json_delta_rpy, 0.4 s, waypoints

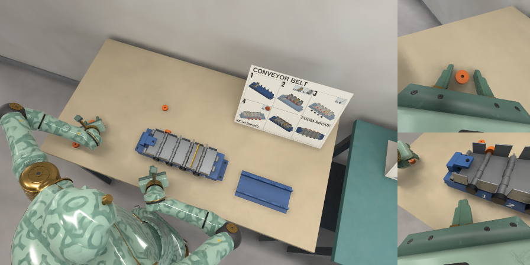R 335 105 57, 44 63 -64, 82 -57 0, 0. L 325 504 15, 34 70 -63, 90 -43 0, 48. Base. Camera 231 -245 1219, 29 24 -93, 64 -77 0

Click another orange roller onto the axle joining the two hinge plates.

{"right": {"position": {"x": -0.7, "y": 0.7, "z": -0.1}, "rotation": {"roll": 0.0, "pitch": 0.1, "yaw": 0.0}}, "left": {"position": {"x": -0.4, "y": 0.5, "z": -3.2}, "rotation": {"roll": -0.8, "pitch": 0.2, "yaw": 0.1}, "grip": 0.00}, "base": {"forward": -0.1, "left": 0.0, "turn_left": 0.0}}
